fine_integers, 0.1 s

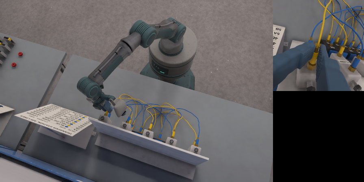R 684 24 247, -5 24 -97, -30 92 24, 9. Base. Camera 866 412 1437, -27 -26 -93, -60 80 -5
68445,2428,24743,4768,-30659,-3845,947,0,0,0

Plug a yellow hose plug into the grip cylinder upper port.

68999,2497,24726,4735,-30743,-3845,492,16,-17,-1
